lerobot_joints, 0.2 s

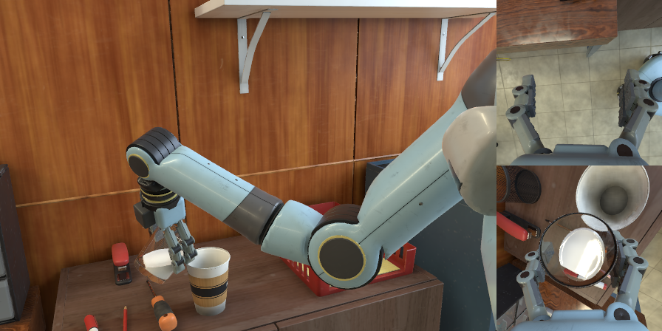R joints 37 -5 79 -25 -102 -72, 597 -287 140, 20 -35 -91, -88 35 -33, 77. L joints 31 17 87 35 -98 133, 579 281 141, 29 -32 -90, -78 -62 -4, 104. Torso joints 499. Camera 155 296 489, 41 -88 -25, -91 -42 -3
{"right_j1.pos": 37.0, "right_j2.pos": -4.6, "right_j3.pos": 79.3, "right_j4.pos": -25.3, "right_j5.pos": -102.0, "right_j6.pos": -72.0, "right_grip.pos": 74, "left_j1.pos": 30.9, "left_j2.pos": 16.8, "left_j3.pos": 86.8, "left_j4.pos": 35.5, "left_j5.pos": -98.4, "left_j6.pos": 132.7, "left_grip.pos": 100, "t1.pos": 499.5}

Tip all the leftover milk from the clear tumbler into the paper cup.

{"right_j1.pos": 36.7, "right_j2.pos": -4.5, "right_j3.pos": 80.0, "right_j4.pos": -24.9, "right_j5.pos": -102.1, "right_j6.pos": -72.0, "right_grip.pos": 53, "left_j1.pos": 30.8, "left_j2.pos": 16.8, "left_j3.pos": 87.0, "left_j4.pos": 35.5, "left_j5.pos": -98.4, "left_j6.pos": 132.7, "left_grip.pos": 100, "t1.pos": 499.6}
